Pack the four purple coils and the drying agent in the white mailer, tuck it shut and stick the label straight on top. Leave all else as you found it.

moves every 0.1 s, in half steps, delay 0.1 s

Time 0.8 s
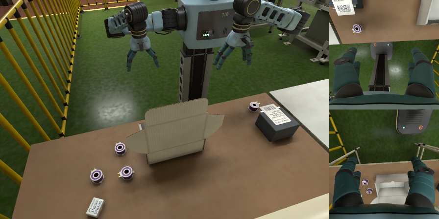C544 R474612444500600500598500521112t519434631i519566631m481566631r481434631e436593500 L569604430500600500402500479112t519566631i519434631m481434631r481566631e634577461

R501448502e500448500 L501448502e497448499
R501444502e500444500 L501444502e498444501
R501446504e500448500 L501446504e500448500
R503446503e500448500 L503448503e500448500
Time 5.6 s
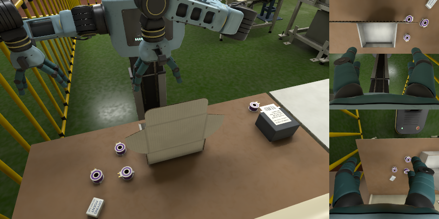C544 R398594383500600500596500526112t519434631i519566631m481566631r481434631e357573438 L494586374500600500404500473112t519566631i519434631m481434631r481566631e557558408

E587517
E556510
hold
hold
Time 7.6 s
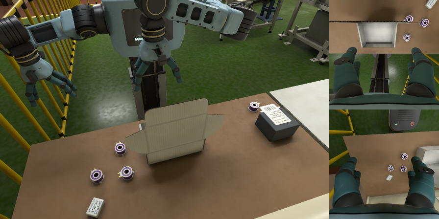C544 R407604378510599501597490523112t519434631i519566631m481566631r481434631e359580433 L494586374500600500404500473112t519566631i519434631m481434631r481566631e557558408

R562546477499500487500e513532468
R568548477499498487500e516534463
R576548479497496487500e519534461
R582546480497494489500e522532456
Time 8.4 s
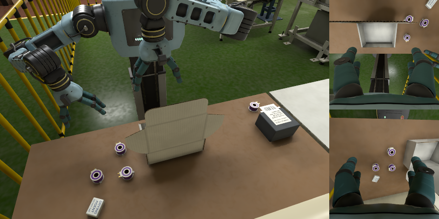C544 R432621371521598501594480528112t519434631i519566631m481566631r481434631e366589418 L494586374500600500404500473112t519566631i519434631m481434631r481566631e557558408

R580540494492488498500e528504448
R575540497492488500500e524496450
R566538499491488504500e524488450
R557538503490490506500e521480454
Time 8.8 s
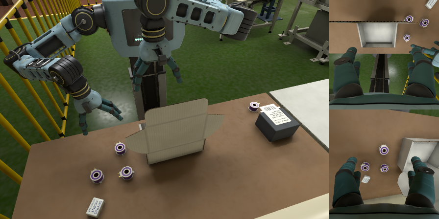C544 R445628369520598498592482535112t519434631i519566631m481566631r481434631e370589409 L494586374500600500404500473112t519566631i519434631m481434631r481566631e557558408

R547536502492490508500e518476457
R536536503492490508500e514472462
R524534502492492508500e515472467
R516532502491492510500e512472472
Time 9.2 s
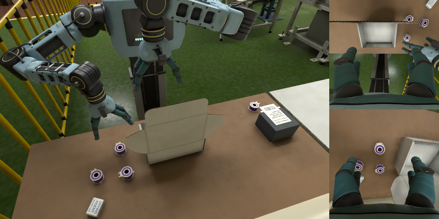C544 R452635369515599495590489541112t519434631i519566631m481566631r481434631e373585403 L494586374500600500404500473112t519566631i519434631m481434631r481566631e557558408

R508530500491494510500e511474476
R504526499491494510500e510474478
R498524499491496510500e509476482
R496520499494496509500e506476485
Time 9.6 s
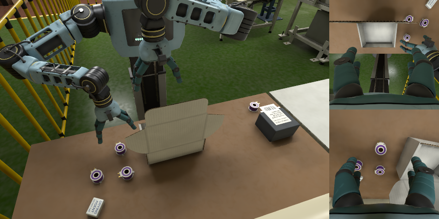C544 R452640369509599490589497545112t519434631i519566631m481566631r481434631e375580399 L494586374500600500404500473112t519566631i519434631m481434631r481566631e557557408

R494516498494496507500e505480489
R494512498497498505500e503480490
R496508501497500505500
R498504501
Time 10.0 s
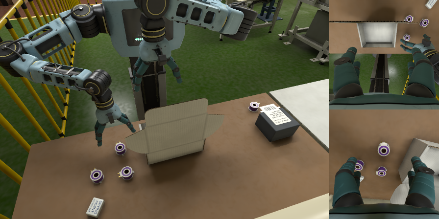C544 R451643368506599487589501546112t519434631i519566631m481566631r481434631e376577397 L494586374500600500404500473112t519566631i519434631m481434631r481566631e557558408

hold
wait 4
R503496505
hold
hold
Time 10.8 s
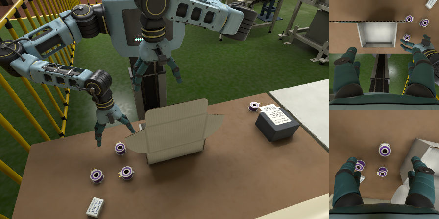C544 R451643368505599487589502546112t519434631i519566631m481566631r481434631e376577397 L494586374500600500404500473112t519566631i519434631m481434631r481566631e557558408

hold
R501508502t500501500i500499500m500499500r500501500 L509504506500496500500t500499500i500501500m500501500r500499500
R501548502500502500500t500512500i500488500m500488500r500512500 L542524520499480502500t500488500i500512500m500512500r500488500e555490519
R501586502500506500500 L583546539499462504500t500488500r500488500e608476545
R503580503t500511500i500489500m500489500r500511500 L616562554501446504500t500489500i500511500m500511500r500489500e634482565
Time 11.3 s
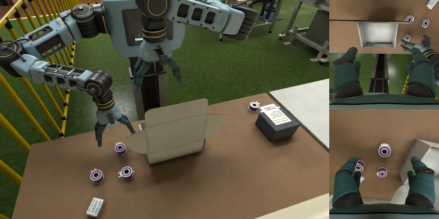C544 R451647368505599487589502545102t519441632i519560632m481560632r481440632e377579396 L497588376500600499405499468103t519559632i519440632m481440632r481560632e565556411

R503546505t500511499i500490499m500490499r500510499 L629568561503440505500t500489500i500511500m500511500r500489500e635504577
Rt500511500i500489500m500489500r500511500 L628570563505438505500t500489500i500511500m500511500r500489500
Rt500511500i500489500m500489500r500511500 L623572560503438505500t500489500i500511500m500511500r500489500
Rt500505500i500496500m500496500r500504500 L621574559503438505500t500496500i500509500m500509500r500491500
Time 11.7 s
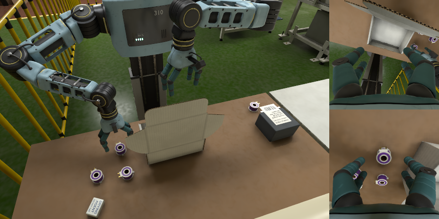C544 R451655369504599487590502544075t519455631i519547631m481547631r481453631e378581396 L518600385496600499422496438075t519545631i519453632m481453632r481547631e587559425

Rt500504500i500496500m500496500r500504500 L623576560503438505500t500496500i500504500m500504500r500496500
Ri500496500m500496500r500504500 L626576563503438505500t500500499i500499500m500499500r500501500
Rt500501500i500500499m500500499r500500499 L626574565503438505500t500491499i500513499m500513499r500487499
Rt500508499i500489499m500489499r500511499 L626574565503440503500t500498500i500502500m500502500r500497500
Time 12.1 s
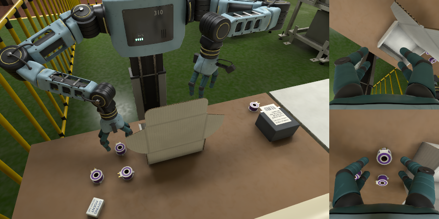C544 R451655369504599487590502544065t519460631i519541631m481541631r481459631e378581396 L538613395493600498449495414066t519540631i519458632m481458632r481542631e603566447

Rt500501500i500498500m500498500r500502500 L624574562503440503500t500489499i500516498m500516498r500484498
L625576560501440502500t500503501i500497500m500497500r500504500
L623576560501438502500t500504500r500505500
L621576559501438502500
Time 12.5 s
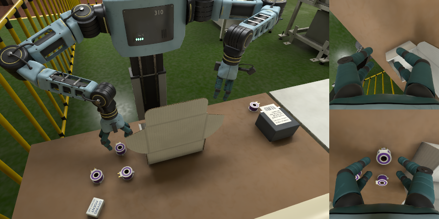C544 R451655369504599487590502544060t519462631i519538631m481538631r481462631e378581396 L560626405491600496483495402052t519535631i519467631m481467631r481533631e608568473

L619574559501438502500i500496500m500496500
L619572557501440504500
L619570557501440504500
L619570557501440502500
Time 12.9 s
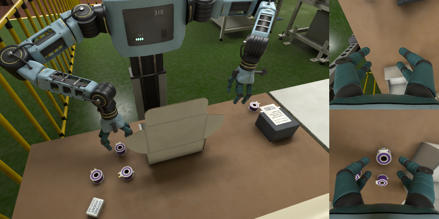C544 R451655369504599487590502544061t519462631i519539631m481539631r481461631e378581396 L580639414490599494520496402061t519539631i519462631m481462631r481539631e606566491

L619570559501440502500
L620570561501440502500
L615566560501442502500
L581546544500458500500
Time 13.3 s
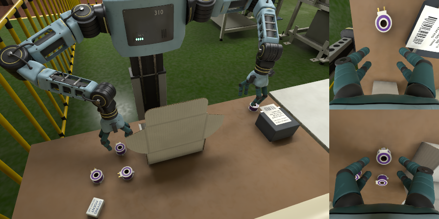C544 R451655369504599487590502544061t519462631i519539631m481539631r481461631e378581396 L601651424490599491553498415062t519539631i519461631m481461631r481539631e604564498

hold
hold
R498500501
hold
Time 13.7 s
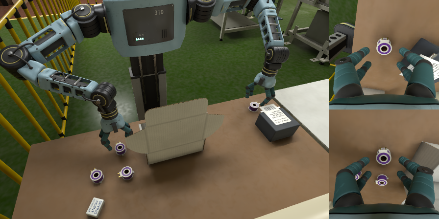C544 R451655369504599487590502544061t519462631i519539631m481539631r481461631e378581396 L609656428491599490564498423062t519539631i519461631m481461631r481539631e603563499

L500498500500500500500
hold
hold
L498498501
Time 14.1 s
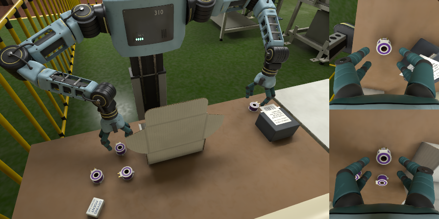C544 R451655369504599487590502544061t519462631i519539631m481539631r481461631e378581396 L609656428491599490564498423062t519539631i519461631m481461631r481539631e603564499

hold
hold
R496500499
hold
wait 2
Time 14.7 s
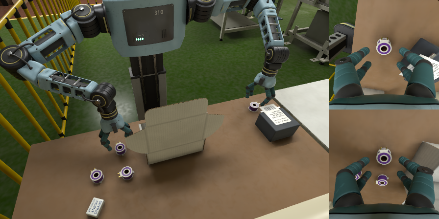C544 R451655368504599487590502544061t519462631i519539631m481539631r481461631e378581396 L609656428491599490564498423062t519539631i519461631m481461631r481539631e603564499

R495524503498496499500
R493550502498494499500
R493566504
R493564502
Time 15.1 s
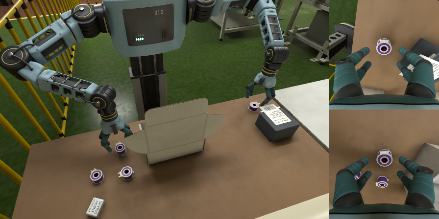C544 R451660368505599486589502545061t519462631i519539631m481539631r481461631e378584397 L609656428491599490564498423062t519539631i519461631m481461631r481539631e603564499

R497542503
hold
R497506503
hold
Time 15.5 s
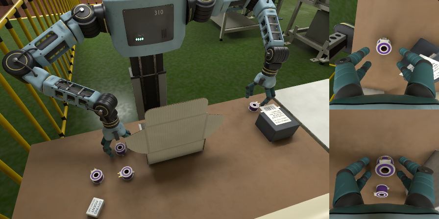C544 R450667369505599486589502546061t519462631i519539631m481539631r481461631e379586396 L609656428491599490564498423062t519539631i519461631m481461631r481539631e603563499

R498500501
hold
Rt500512500i500488500m500488500r500512500 L499514502500502500500
L501538504500506500500
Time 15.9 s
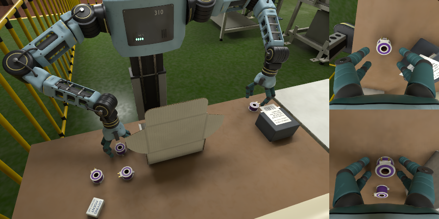C544 R450667369505599486589502546056t519464631i519537631m481537631r481463631e379586397 L609656428491599490564498423062t519539631i519461631m481461631r481539631e603564499

Rt500512500i500488500m500488500r500512500 L501558504500508500500
Rt500512500i500487500m500487500r500513500 L501566504
Rt500505499i500493499m500493499r500507499 L501554504
Rt500515495i500477492m500477492r500523492
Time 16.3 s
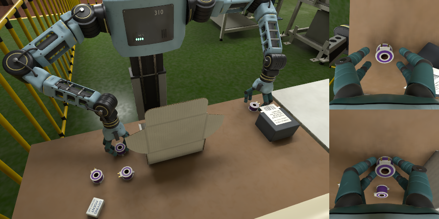C544 R450667369505599486589502546027t519479631i519522631m481523631r481478631e379586396 L609666429490599490561498421062t519539631i519461631m481461631r481538631e605566495

Rt500520490i500469484m500468484r500531484 L501514498
Rt500521490i500468483m500467482r500533482
R499478502t500517493i500473487m500470485r500530485
R503444503t499514494i500474487
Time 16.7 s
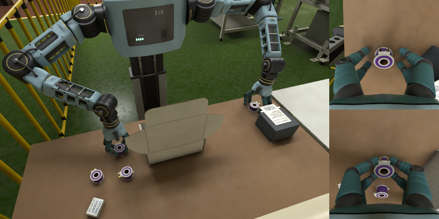C544 R450667368505599486589502546017t520484628i519517629m481520630r481480630e379585397 L609668428491599490561498421062t519539631i519461631m481461631r481539631e605567494

R522416504t499515494m500470484r500531484
R555406502500502500500t499516493i500472485m500468483r500533483e527482468
R586410504t499519492i500468482m500464479r500536479e558490447
R610414507502504501500t499521490i500465478m500461475r500539475e584496433
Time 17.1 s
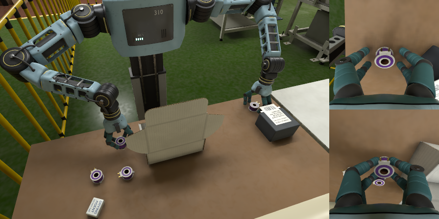C544 R458652369505599486589502545016t520485628i519517629m481520630r481480630e382582393 L609668428491599490561498421062t519539631i519461631m481461631r481539631e605567494

R622428510500506500500t499522489i500463476m500460473r500541473e601502432
R629446512500506500500t499520490i500465478m500461475r500539475
R631472512500506500500i500466479m500462477r500538477
R630494508
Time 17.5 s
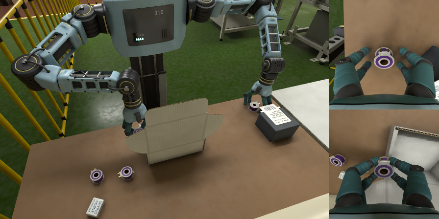C544 R479643370503599486591503542015t520485628i519517629m481519630r481480630e401584382 L609668428491599490561498421062t519539631i519461631m481461631r481539631e605567494

R615524504501504498500t498518491i500467480m500463478r500537477
R586554496
R556582490499502498500
R533598484t498518492i501468481m501464479r501537478
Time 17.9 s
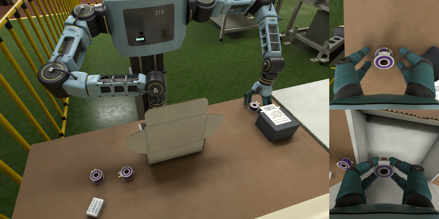C544 R496650370503599487592503540015t520485628i519516629m481519630r481480630e418589379 L610668428491599490561498421062t519539631i519461631m481461631r481539631e605567494

R518596486
R508582492
R501558496
R498532499
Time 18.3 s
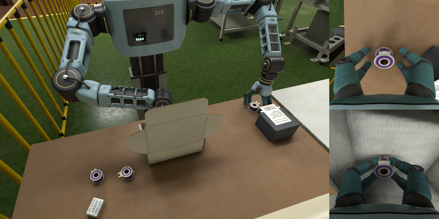C544 R500664368503599487592502540015t520485628i519516629m481519630r481480630e423595381 L609668428491599490561498421062t519539631i519461631m481461631r481539631e605567494

Rt499517492i501469482m501464479r501536478
hold
hold
hold
hold
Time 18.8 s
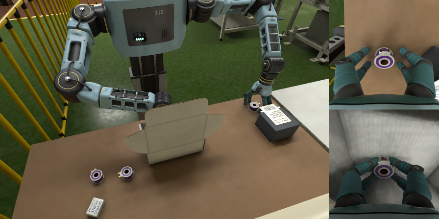C544 R499666368504599486592502540015t520485628i519516629m481519630r481480630e422596381 L609668428491599490561498421062t519539631i519461631m481461631r481539631e605567494

hold
L495496503
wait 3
Rt499513495i501476488m501472486r501529485 Lt500494500i500506500m500506500r500494500
Rt499504499i500491497m500490497r500511497 Lt500488500i500512500m500512500r500488500
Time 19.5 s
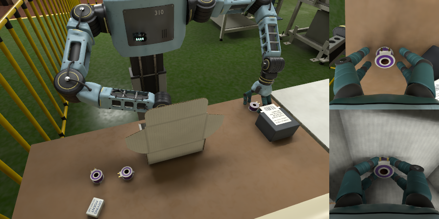C544 R499666368504599486592502540015t520485628i519516629m481519630r481480630e422596381 L609668428491599490561498421061t519539631i519461631m481461631r481539631e605566494

Rt500499500i500501500m500501500r500499500 Lt500488500i500512500m500512500r500488500
Rt500497500i500503500m500503500r500497500 Lt500488500i500512500m500512500r500488500
Rt500496500i500505500m500505500r500496500 Lt500492500i500509500m500509500r500491500
Rt499486501i500513501m500511500r500490500 Lt500491498i500514496m500514496r500486496
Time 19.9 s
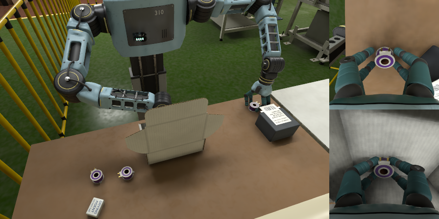C544 R499666368504599486592502540020t520482629i519519630m481523630r481476631e422596381 L609668428491599490561498421033t519524631i519475631m481475631r481525631e605566494

Rt499485502i500514501m500512500r500489500 Lt500480492i500531486m500531486r500469486
R498500501t499490502i500509501m500507500r500493500 Lt500471485i500542473m500543473r500457473
Rr500498500 Lt500473486m500542473r500457472
Rm500500501 Lt499480492i500532483m500535481r500464480
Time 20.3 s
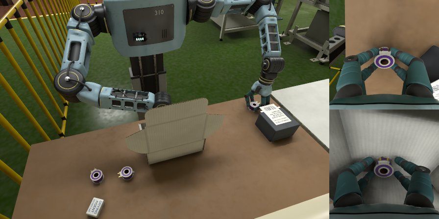C544 R499666368504599486592502540047t519468631i519531631m481533630r481467631e422596381 L609668428491599490561498421017t520516628i519483629m481481630r481520630e605566494

R498494501e501492496 L498492501t499484493i500528485m500531483r500467483
R495470505e496482493 L494462500500498500500t498486495i500526487m500530485r500468484
R491440510m500499500 L485432494500496500500t498487495i500525488m500529486r500469485e492488531
R480410522 L452428479500486500500i500524488e494492523
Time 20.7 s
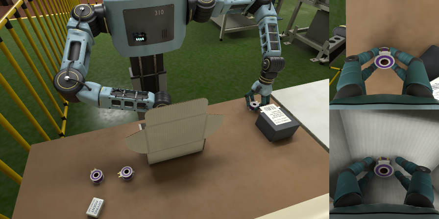C544 R499664368504599486592502540047t519468631i519532631m481533631r481468631e421593380 L609665428491599490562498421016t520516629i519484629m481481630r481520630e604565496

R463396531500504500500 L415442461500474500500t499485493i500527486m500532483r500467483e500504500
R434408530502516499500 L384458444500464500500t499483493i500530484m500535481r500464481
R405436524504532499500 L370464436500460500500t499481491i500532481m500537478r500462478
R376470515507550498500 L365468433500458500500i500531482m500536480
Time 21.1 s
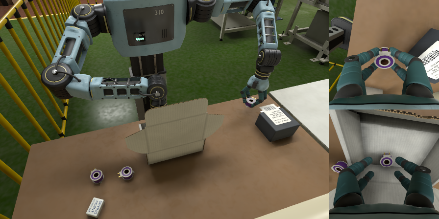C544 R492648372504599486594501535047t519468631i519532631m481532631r481468631e411588380 L595655421493599489573498432015t520515629i519484629m481481630r481520630e605566494

R355496507507562498500 L363468430500456500500t498483492m500535480r500463479
R346508504509570496500 L361468432500456500500i501530484m501534481r501464480
R343514506509572496500 L360466434500456500500
R343516506509572496500 L358468435500456500500t498484493i501529484m501534481r501465481e497530363
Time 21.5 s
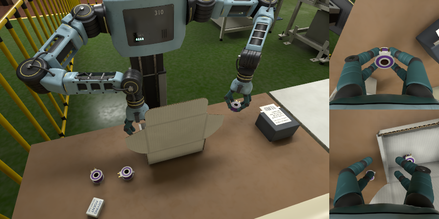C544 R469647373503599489600497501047t519468631i519532631m481532631r481468631e388585389 L572650409496599488588497452014t520515628i519485629m481481630r481521630e608572478

R349516501509572496500 L358472433500456500500
R373514489507574496500 L359474429500456500500i501528485m501533482r501465481
R408512471507572498500 L362478426499456502500t498485493i501528485m501533482r501465481
R465514445507572498500e503496497 L363482424498456501500i501527485m501533482r501465481
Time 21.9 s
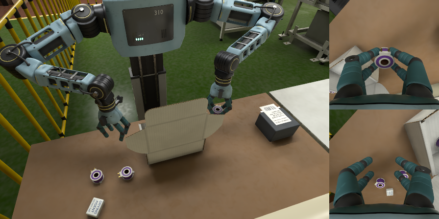C544 R445649372502600493591495459047t519468631i519532631m481532631r481468631e372580402 L549645397500599488597497476014t520515628i519485629m481481630r481521630e603577451

R515516421506572500500e543516456 L367488423498456501500i501527485m501533482r501465481
R557516401506572500500 L370496422496456501500e401522368
R583516392506572500500 L376506423496460501500
R596516387504572499500 L400534434498470501500i501528485m501534482r501465481
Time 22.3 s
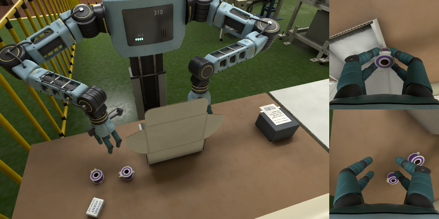C544 R447652358500600497566498425047t519468631i519532631m481532631r481468631e382584393 L526644383504599488600497502014t520515628i519485629m481481630r481521630e587581427

R595516391504568501500 L431564448497480503500i501528485m501534482r501465481
R570510423502548501500 L461590459t498485494i501528485m501534481r501465481
R541502463 L482600466
L493592480i501527485m501534481r501465481
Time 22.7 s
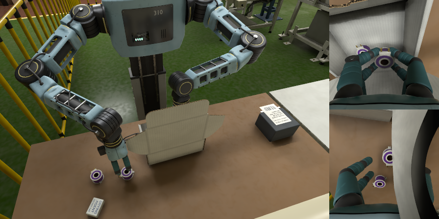C544 R461655341499600502535502406047t519468631i519532631m481532631r481468631e399588384 L514655373504599488599497514014t520515628i519485629m481481630r481521630e575588420

L498574493i501527486m501533482r501465481
L500544500498500499500t498486494i501526486m501533482r501466481
L503522503i501526487m501532483r501466482
Lt498487495i501525487m501532483r501466482
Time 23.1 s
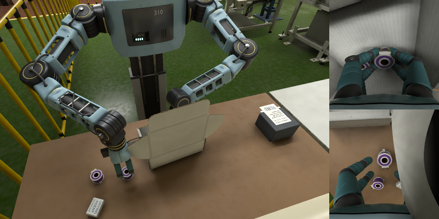C544 R462655341500600501534501406047t519468631i519532631m481532631r481468631e399588384 L513666371504599487599497514014t520515628i519485629m481481630r481521630e572593420

Li502525487m501532483r501467482
Li502525487m502532483r502467482
Li502525488m502531484r502467483
Li502524488m502531484r502467483
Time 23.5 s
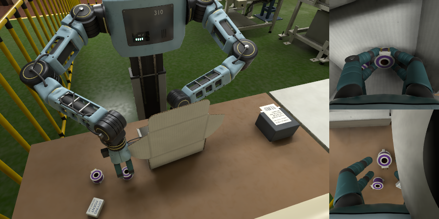C544 R462655341500600500534501406047t519468631i519532631m481532631r481468631e399588384 L514667371504599487599497514014t520515629i519485629m481481630r481521630e572593421

Li502524488m502531484r502467483
R501498502 L503498503t498488495i502524488m502531484r502467483
Li502524488m502531484r502468483
L503498503i502524488m502531484r502468483
R501498502 Li502524488m502531484r502468483
Li502524488m502531483r502468483
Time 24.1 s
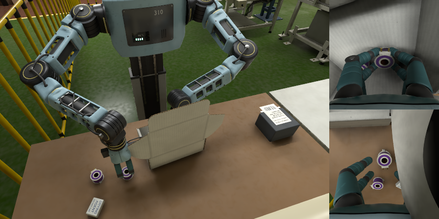C544 R462655341500600500534501406047t519468631i519532631m481532631r481468631e399588384 L514667371504599487599497514014t520515629i519485629m481481630r481521630e573593421

Li502524488m502531483r502467483
Li502524488m502531483r502467483
R499512502498496499500t500493500i500507500m500507500r500493500 L501500502t499494498i501513495m501517493r501482493
R499536502498490499500 Lt500501500i500501500m500500501r500501500
R499558504500488500500 Lt500502500i500498500m500498500r500502500
R499566504500490500500 Lt500504500i500496500m500496500r500503500
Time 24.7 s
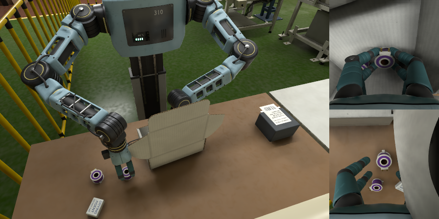C544 R462660341500600500538500407059t519462631i519537631m481538631r481462631e400590384 L514667371504599487599497514017t520517629i519483630m481479631r481524631e573593421

R501556502 L501482504t499512501i500487501m500490500r500509500
R499532502 L500452506t499516502i500484501m500488500r500511500
L502420515t499512502m500491500r500508500e520462495
L504396530500502500500t499505501i500494500m500496500r500502500
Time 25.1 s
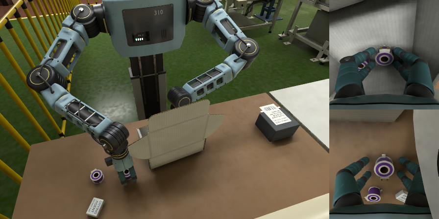C544 R462667341500600500540500408061t519461631i519538631m481539631r481461631e402593385 L514661372504599487599498514046t519531631i519470631m481468631r481533631e575590421

L514388539498518499500
R501498502 L525394540494542498500
L538408535490570497500m500501500
L548422529488590497500
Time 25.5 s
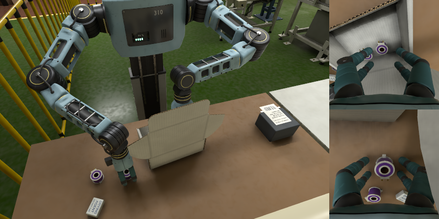C544 R462667341500600500540500408061t519461631i519538631m481539631r481461631e402593385 L517643378502598482600497494048t518532631i519468631m481467631r481533631e584581424

L552430528486602496500
L553434527486608496500
L552434528486610496500e564456577
L553434527485612496500e557460581
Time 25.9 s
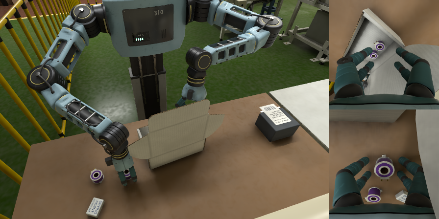C544 R462667341500600500540500408061t519461631i519538631m481539631r481461631e402593385 L527630383489597476573492432048t518532631i519468631m481468631r481532631e596574436

L553436525485612496500e547462579
L554436523485612496500
L554438516483610495500
L551442510482610497500
